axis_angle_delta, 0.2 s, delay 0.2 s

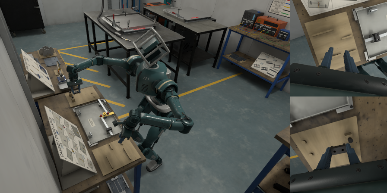R 544 -308 94, 1 0 -100, 100 -7 1, 39. L 480 337 138, 32 -21 -92, -53 -85 0, 30. Base. Camera 813 1014 1055, -46 -64 -62, -83 55 5

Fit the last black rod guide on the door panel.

right position: -6.4 7.3 1.1; rotation: -0.09 0.69 0.72 0.8; gripper: 0.1
left position: 0.0 0.0 0.0
base: 0.0 0.0 0.0
